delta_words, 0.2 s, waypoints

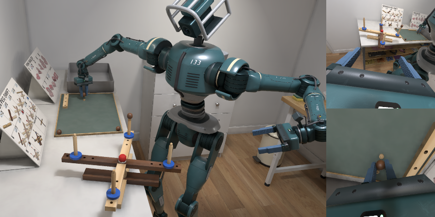R -461 747 1633, 0 100 0, -74 0 -67, 24. L 395 494 805, -92 37 13, 14 0 99, 110. Base. Camera 796, 4 44 90, 100 -10 0

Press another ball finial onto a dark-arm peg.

R right 16 up 20 near 25 tipaway 0 close 24 L right 0 B500500500
